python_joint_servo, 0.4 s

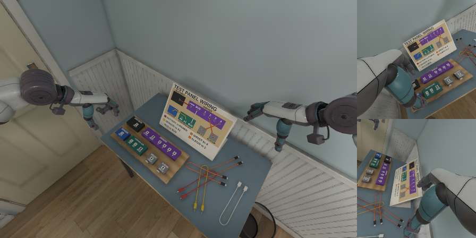R joints 109 82 -83 115 98 -61 -7, 603 -376 430, 1 0 -100, 77 64 1, 119, tips 21 -14 152, 30 130 154, 6 130 154. L joints 102 73 -86 123 83 -53 21, 592 236 348, -7 -11 -99, -83 55 0, 50, tips 22 -8 153, 22 -103 153, 9 -55 93. Torso joints 524. Base. Camera 233 -125 910, 60 9 -80, 18 -98 3
right.servo_j([1.902, 1.423, -1.452, 2.005, 1.718, -1.070, -0.123])
right.gripper.move(0.119)
right.move_thumb(0.021, -0.014, 0.152)
right.move_index(0.030, 0.130, 0.154)
right.move_middle(0.006, 0.130, 0.154)
left.servo_j([1.778, 1.271, -1.506, 2.149, 1.456, -0.922, 0.368])
left.gripper.move(0.050)
left.move_thumb(0.022, -0.008, 0.153)
left.move_index(0.022, -0.103, 0.153)
left.move_middle(0.009, -0.055, 0.093)
torso.move(0.524)
base.move(0.000, 0.000, 0.000)

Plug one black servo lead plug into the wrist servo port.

right.servo_j([1.904, 1.423, -1.450, 2.005, 1.719, -1.070, -0.123])
right.move_middle(0.006, 0.130, 0.155)
left.servo_j([1.711, 1.138, -1.550, 2.193, 1.227, -0.859, 0.710])
left.gripper.move(0.027)
left.move_thumb(0.024, -0.024, 0.133)
left.move_index(0.025, -0.087, 0.135)
